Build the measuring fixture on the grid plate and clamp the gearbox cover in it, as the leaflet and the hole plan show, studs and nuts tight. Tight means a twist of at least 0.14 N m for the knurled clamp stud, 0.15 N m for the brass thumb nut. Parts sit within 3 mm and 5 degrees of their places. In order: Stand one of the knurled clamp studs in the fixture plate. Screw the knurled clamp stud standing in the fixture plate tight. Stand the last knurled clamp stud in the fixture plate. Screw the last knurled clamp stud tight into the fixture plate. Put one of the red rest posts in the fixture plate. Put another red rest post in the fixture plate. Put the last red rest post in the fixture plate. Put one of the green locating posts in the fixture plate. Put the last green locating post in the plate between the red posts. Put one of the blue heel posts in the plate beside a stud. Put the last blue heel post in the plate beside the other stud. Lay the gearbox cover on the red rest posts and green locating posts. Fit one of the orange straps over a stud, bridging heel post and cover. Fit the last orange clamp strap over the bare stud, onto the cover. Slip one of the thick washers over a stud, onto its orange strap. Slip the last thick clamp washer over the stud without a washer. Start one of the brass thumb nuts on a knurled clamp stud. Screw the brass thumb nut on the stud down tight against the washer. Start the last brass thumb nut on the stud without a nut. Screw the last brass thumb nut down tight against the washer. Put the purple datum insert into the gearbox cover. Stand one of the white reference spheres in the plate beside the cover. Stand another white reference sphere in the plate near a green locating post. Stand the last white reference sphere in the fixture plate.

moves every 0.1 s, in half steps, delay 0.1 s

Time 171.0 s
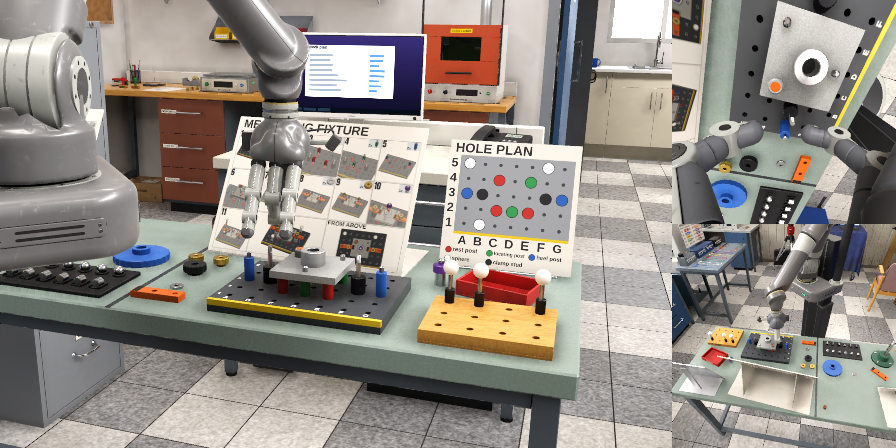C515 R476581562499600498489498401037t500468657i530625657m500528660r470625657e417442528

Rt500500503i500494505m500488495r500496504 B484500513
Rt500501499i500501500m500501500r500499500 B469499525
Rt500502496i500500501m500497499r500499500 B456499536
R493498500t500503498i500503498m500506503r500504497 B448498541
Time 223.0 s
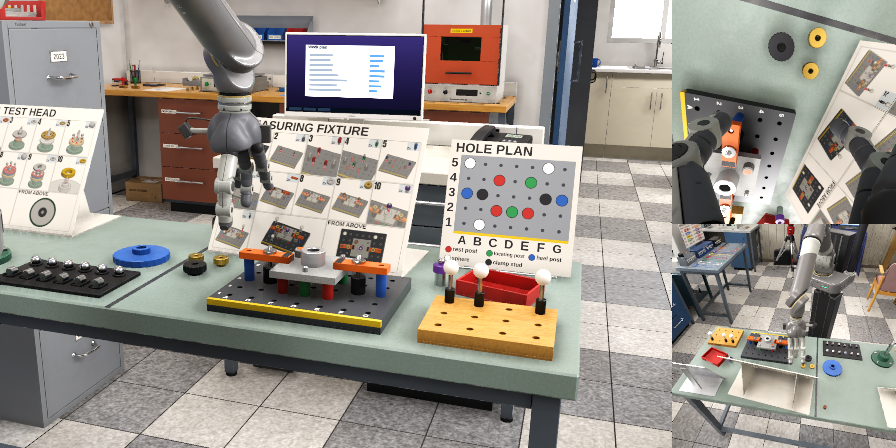C515 R452580586499600504502496600109t500429676i530624657m500561678r470624657e418455510

R471502536504438499500t500508500m500488500
R474508536503438500500t500509500m500488500
R475516535503440500500t500510500m500488500
R479536528503448500500t500510500m500488500
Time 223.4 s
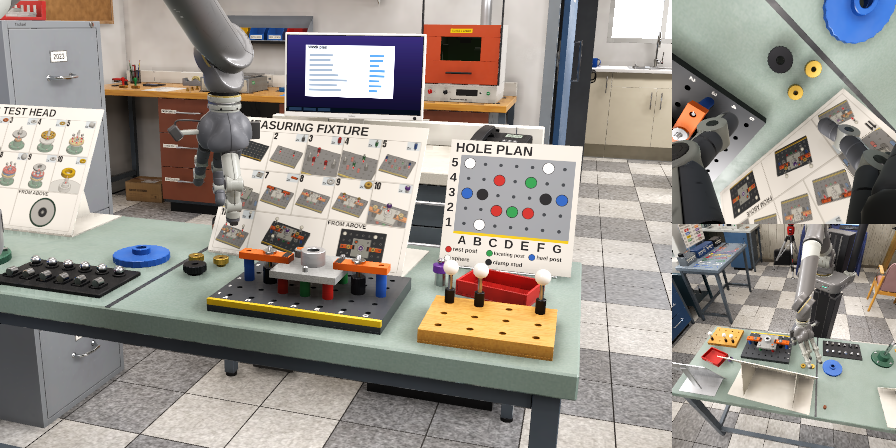C515 R446581593497600505456494589086t500437676i530624657m500547678r470624657e421460512

R484556521503456500500t500510500m500488500
R491572514501474501500t500509500m500488500
R497574506501492501500t500510500m500495500
R500560500t500511500m500495500
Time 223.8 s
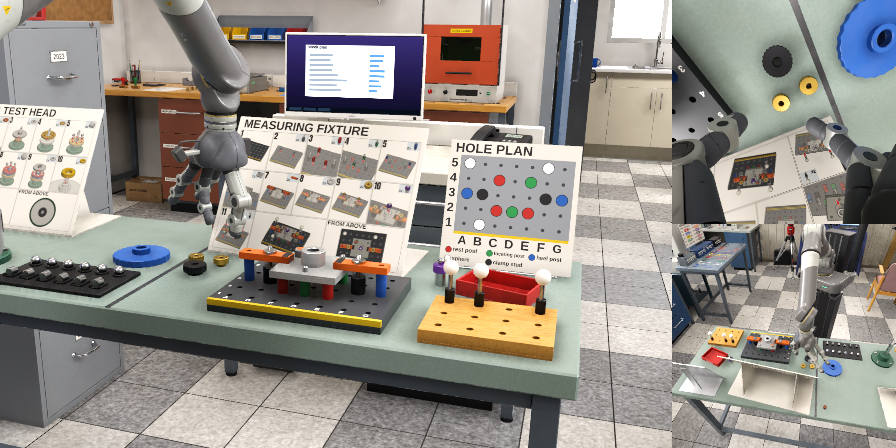C515 R443594597495600505433493574062t500448676i530624657m500533678r470624657e425470518

R500536500t500512500m500497500
R500516500t500512500
R500506500501500499500t500512500
Rt500502499i500499501m500496499
